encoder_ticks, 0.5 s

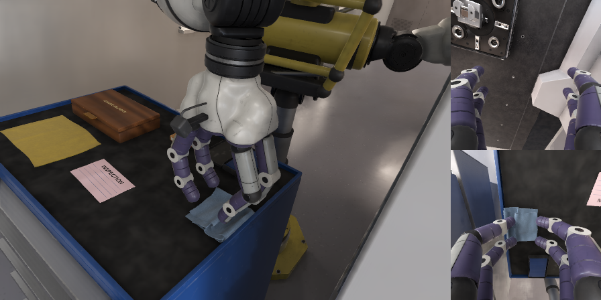R joints 107 -6 -102 42 112 -93 151, 847 57 45, -1 0 -100, -24 -97 0, 49, tips 29 -38 234, 29 37 234, -29 38 235, -29 -38 235. L joints 2 114 3 87 -66 95 -92, 517 867 134, 0 0 -100, 0 -100 0, 202, tips 29 117 235, 29 -117 234, -29 -117 234, -29 117 234. Torso joints 547. Camera 1249 206 417, -79 -29 -54, -40 91 10
3265,1977,883,2526,3323,986,3764,49,29,-38,234,29,37,234,-29,38,235,-29,-38,235,2068,3343,2078,3040,1293,3132,1006,202,29,117,235,29,-117,234,-29,-117,234,-29,117,234,547

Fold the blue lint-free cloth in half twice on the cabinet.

3260,2042,904,2631,3324,1071,3803,53,29,-40,234,29,39,234,-29,40,235,-29,-40,235,2070,3342,2076,3040,1292,3131,1006,202,29,117,235,29,-117,234,-29,-117,234,-29,117,234,547
